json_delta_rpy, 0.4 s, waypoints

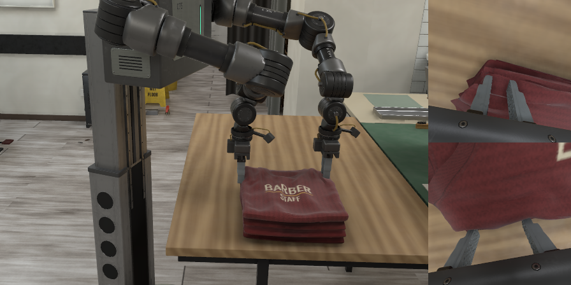R 285 53 77, 0 0 -100, 34 -94 0, 65. L 532 165 81, 1 0 -100, 33 -94 0, 24. Base. Camera 694 -1246 695, -34 87 -35, 93 37 2

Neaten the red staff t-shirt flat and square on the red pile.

{"right": {"position": {"x": 0.3, "y": 0.3, "z": -0.8}, "rotation": {"roll": -0.1, "pitch": -0.1, "yaw": 0.0}}, "left": {"position": {"x": -0.7, "y": 0.0, "z": -3.2}, "rotation": {"roll": -0.1, "pitch": 0.5, "yaw": 0.0}, "grip": 0.19}}
